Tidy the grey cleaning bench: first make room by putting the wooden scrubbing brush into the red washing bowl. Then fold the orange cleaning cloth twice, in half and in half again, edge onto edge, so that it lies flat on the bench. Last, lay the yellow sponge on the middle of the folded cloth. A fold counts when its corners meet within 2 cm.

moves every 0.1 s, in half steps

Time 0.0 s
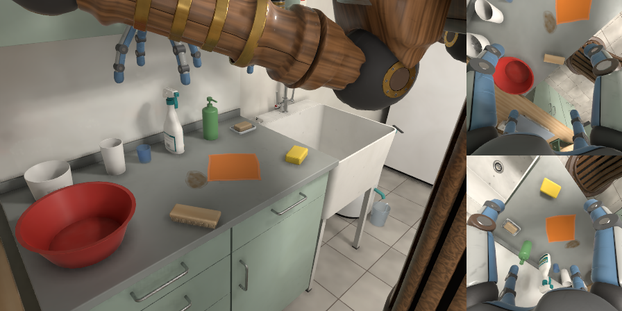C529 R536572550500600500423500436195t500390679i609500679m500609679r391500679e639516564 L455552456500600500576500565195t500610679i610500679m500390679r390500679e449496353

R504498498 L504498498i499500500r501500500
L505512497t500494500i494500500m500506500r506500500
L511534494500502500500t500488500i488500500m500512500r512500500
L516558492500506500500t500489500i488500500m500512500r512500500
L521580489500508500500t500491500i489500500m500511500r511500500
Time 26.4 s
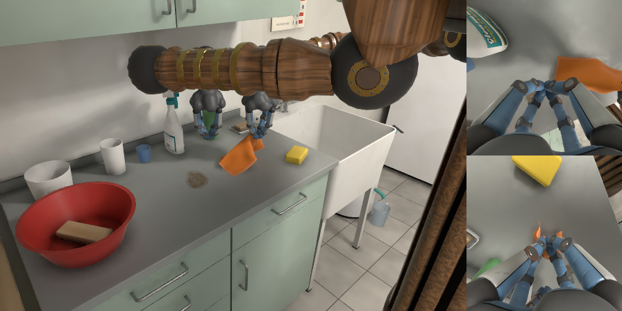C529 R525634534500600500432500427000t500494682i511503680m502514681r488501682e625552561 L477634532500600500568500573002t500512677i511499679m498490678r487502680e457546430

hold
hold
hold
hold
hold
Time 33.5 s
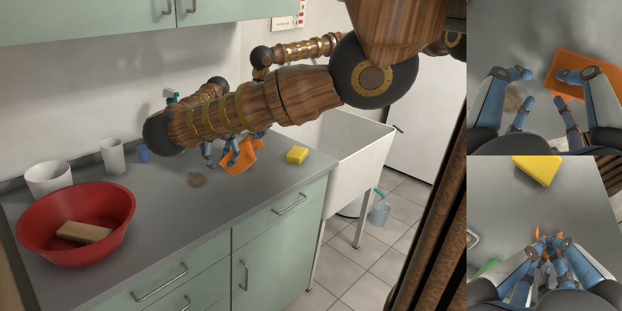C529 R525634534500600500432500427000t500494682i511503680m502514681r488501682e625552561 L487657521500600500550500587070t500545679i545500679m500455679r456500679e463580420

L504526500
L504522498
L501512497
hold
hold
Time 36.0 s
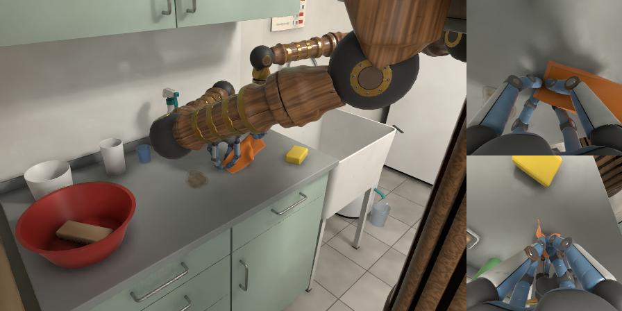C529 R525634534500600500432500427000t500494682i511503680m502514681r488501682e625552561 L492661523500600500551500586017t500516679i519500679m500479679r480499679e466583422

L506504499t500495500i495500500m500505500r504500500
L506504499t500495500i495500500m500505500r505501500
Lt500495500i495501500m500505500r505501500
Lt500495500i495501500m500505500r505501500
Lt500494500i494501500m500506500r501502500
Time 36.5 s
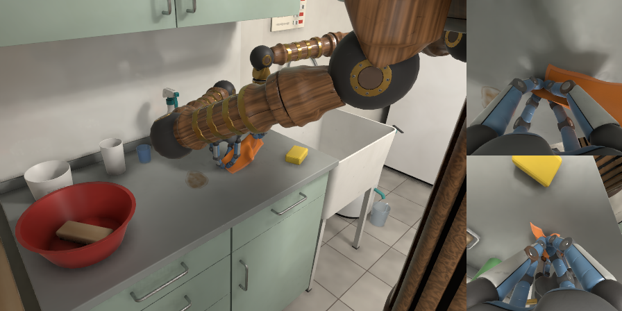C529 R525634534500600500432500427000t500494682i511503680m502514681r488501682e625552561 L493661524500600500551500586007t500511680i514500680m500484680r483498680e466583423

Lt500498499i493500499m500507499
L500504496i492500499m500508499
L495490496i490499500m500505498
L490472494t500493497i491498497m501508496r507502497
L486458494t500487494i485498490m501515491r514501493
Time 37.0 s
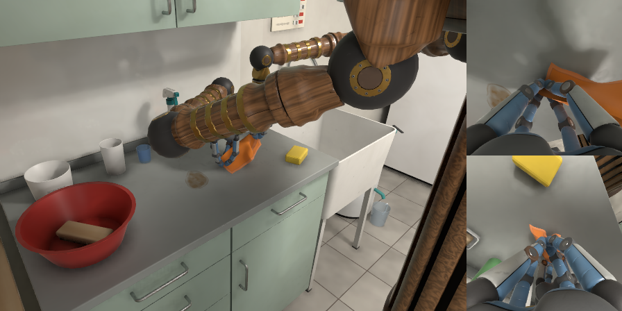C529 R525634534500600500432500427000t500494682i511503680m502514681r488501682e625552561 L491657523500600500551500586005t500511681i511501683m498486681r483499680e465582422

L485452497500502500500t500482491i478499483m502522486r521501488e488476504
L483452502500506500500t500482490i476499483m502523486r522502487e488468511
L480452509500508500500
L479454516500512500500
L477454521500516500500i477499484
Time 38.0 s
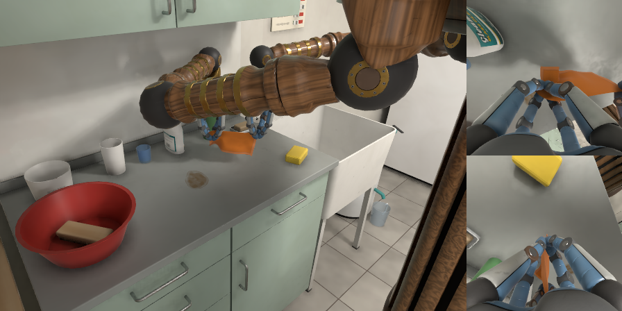C529 R525634534500600500432500427000t500494682i510503680m502514681r488501682e625552561 L480634532500600500568500574001t500509680i511501680m496488679r484497679e461566428

L498492501500502500500
hold
hold
hold
hold
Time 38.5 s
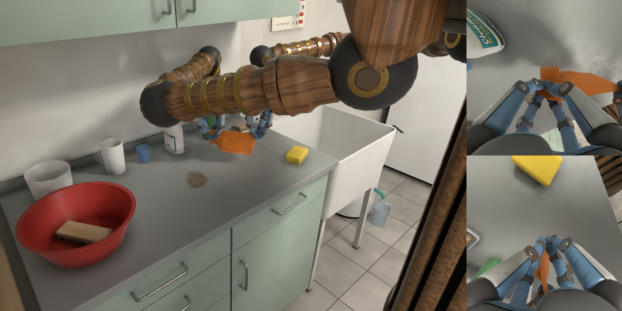C529 R525634534500600500432500427000t500494682i510503680m502514681r488501682e625552561 L480634532500600500568500573001t500509680i511501680m496488679r484497679e461565429

R502514483509500500500 L499514480509500500500
R503530467518500500500 L497530465518500500500
R503534453521500500500 L498536454522500499500
R503534451523500501500 L498536449523500501500e484548414
R505536450525500500500 L501534450523500501500e488548409
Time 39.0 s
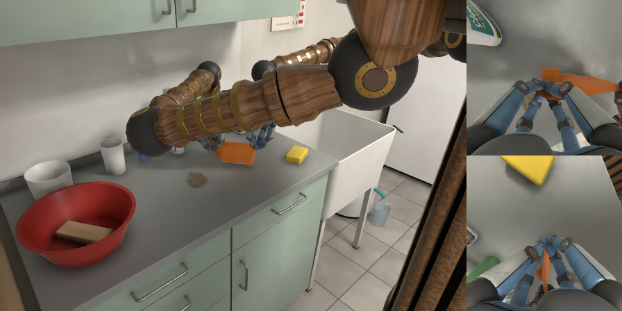C529 R525642525499599517432512428000t500494682i510503680m502514681r488501682e619553559 L480642523498598517568488572001t500509680i511501680m496488679r484497679e457575412

R505534450525500500500 L502534449522500499500e495552405
R504534448523500501500 L502534449522500499500e503554403
R507534449522500499500 L502534449522500499500e509554402
R506534447522500499500 L504534448522500499500e516552401
R506534447521500500500 L504532448522500499500e522550400
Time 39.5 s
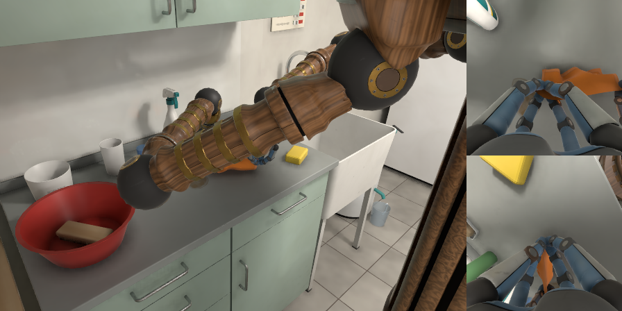C529 R525651512498593538432527432000t500494682i510503680m502514681r488501682e603558553 L480651510498593538569474568001t500509680i511501680m496488679r484497679e458589384

R506532447521500500500 L502528449521500500500e526546405
R505530450518500500500 L502528449518500500500e528538413
R505524454513500500500 L503524455513500500500e524528426
R507518462510500502500 L504518461509500500500e520520444
R507512478 L504510478504500500500e511510469
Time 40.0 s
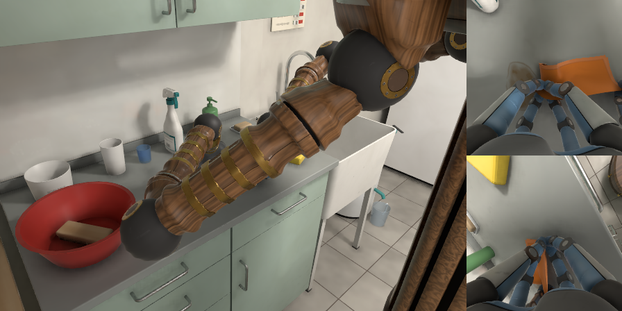C529 R526658500497587550432535436000t500494682i510503680m502514681r488501682e589564544 L480658498498587550569465564001t500509680i511501680m496488679r484497679e465599361

R505504493502500499500
hold
hold
hold
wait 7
L502498499500500500500
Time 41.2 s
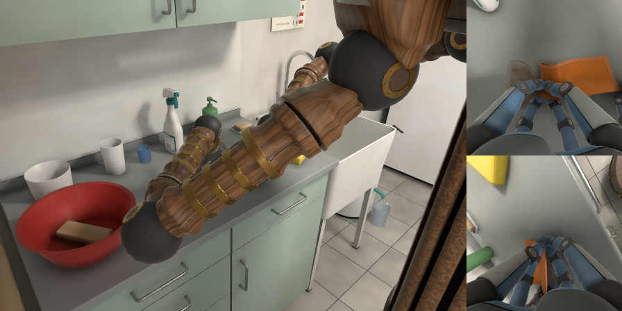C529 R526658500498586550432535436000t500494682i510503680m502514681r488501682e588565543 L480658498498587550569465564001t500509680i511501680m496488679r484497680e465599360

hold
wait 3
Rt500512494i484497490m498482489r518499488 Lt500489493i483499489m504515490r516503490
Rt500487503i518497501m498515500r486499499 Lt500513499i511499499m504489499r492503497
Rt500459505i556497503m498551501r446499502 Lt500539501i538499500m504464501r466503502
Rt500434498i561498500m499563500r439500500 Lt500549500i550499502m504455501r459502502
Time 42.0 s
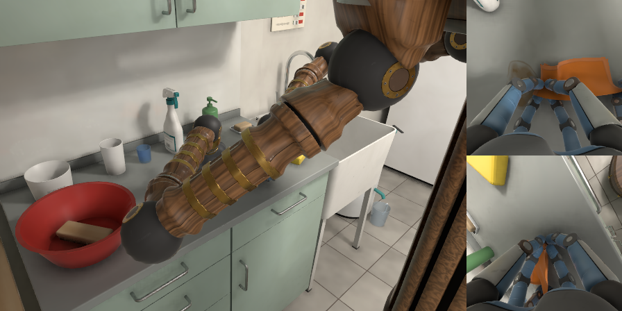C529 R526658500498586550432536436027t500481685i527500682m500527681r474500682e588565543 L480658498498586550569465564024t500523680i521500679m499479678r476499678e465599360

Ri544500498m500545498r456500498 L504498500t500536499i538500499m501463500r468501501
Rt500468493i537503497m502538497r475500495 Lt500517498i520500498m500477499r477500499
Rt500487496i536503496m504534496 Lm499483500r481499499
R502512499i536504496m505534497 Lm499485501r482499500
Rt500498499i535505497m505532498 Lm499485501r484498501
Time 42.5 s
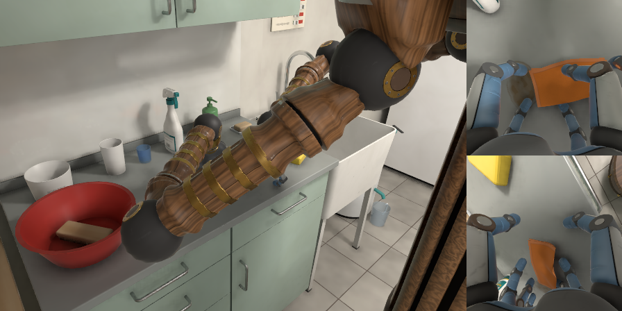C529 R526656500498587550432535436126t500423679i568497676m497569676r424500679e588564544 L480657498498586550569465564095t500560679i560500679m501445677r444502677e465599360

Ri531506498m506529499 Lm498486502r486498502
Ri529506499m507527499 Lm498487502r487497502
Ri527507500m507527500 Lm498487502r487497502
R504508491i527507500m508527500 L504500495m497487503r486496503
R506490481i526508500m508526500 L504484486m497486503
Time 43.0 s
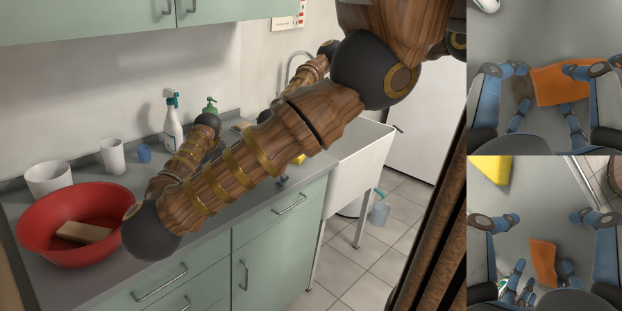C529 R526655500498587548432534436138t500423679i581497676m497581677r423500679e589563544 L481656498498587550569465564101t500560679i560500679m501439678r439501677e465598360

R514472484502498499500i521509500m508521499 L509468482500502500500
R526452493499498498500i511506500m506511499e499448516 L517456484498504501500m498496501r495498501e482476500
R543444518493496499500i487499503m499489502e527418538 L525458491492512502500m501508499r507501500
R565456545486494499500i478495503m496480503e580434557 L524472499485522506500m501510499r510502499
R579470564480492497500i479495502m495480502e622456564 L523484506483526507500m502509499r510502499
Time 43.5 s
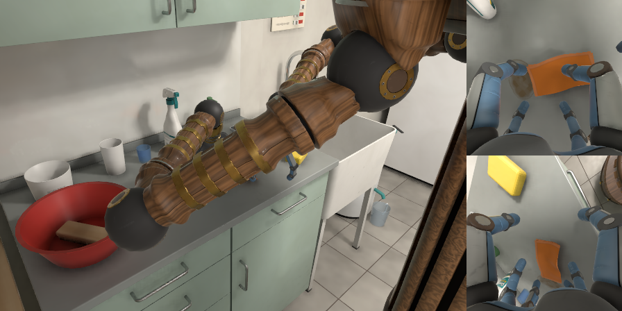C529 R535644502497590543434531431147t500423679i589503679m503590678r423500679e597551552 L484647494500589545575470559105t500560679i560500679m499436679r434499680e459591362

R580474571480492497500m497487501e637462559 L523490510481526508500
R577474568480492497500i495499500e641458548 L525492509480528506500
R575474565479492495500 L527494508482528505500m500501500
R577474564479492495500 L527494508483526507500
R578474565480492497500 L528494510481526508500
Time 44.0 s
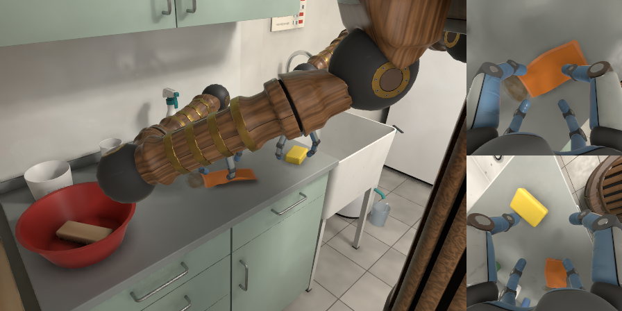C529 R556637521497597524442518421135t500423679i578500679m500577679r423500679e637539564 L491646497504596528590484541101t500560679i560500679m500440679r440500679e452579379

R576474566480492497500e639458501 L528496510480528506500
R577476568480494497500 L528496510480528506500
R573476565480494497500e627484483 L528496510481526508500
R570476560482492496500e609494479 L529496512483526507500
R558480551485494497500e580486480 L528496510483526507500e500486543
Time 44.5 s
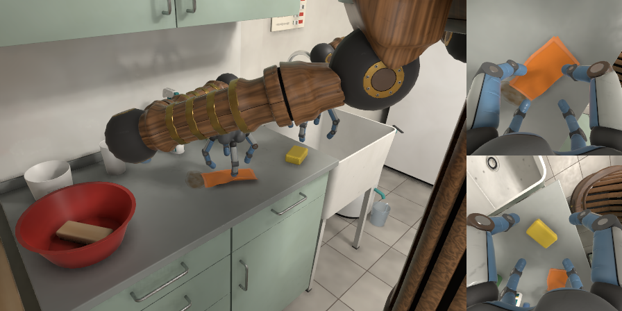C529 R577630539499600506448504414135t500423679i578500679m500577679r423500679e674531561 L499645499502600510598496517101t500560679i560500679m500440679r440500679e451570399

R541486535490496498500 L524496508483524507500e510470570
R523492517495498498500 L518498504487518505500
R508496507 L508498503494508501500
hold
L500498496500500500500
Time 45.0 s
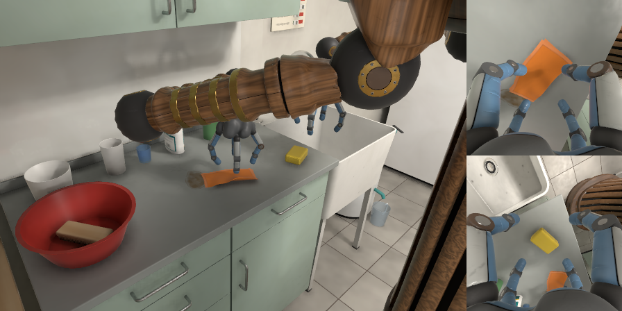C529 R583629544500600500450500413135t500423679i578500679m500577679r423500679e682529559 L503645501500600500600500504101t500560679i560500679m500440679r440500679e452566410

L500498496
hold
hold
R500498496
hold
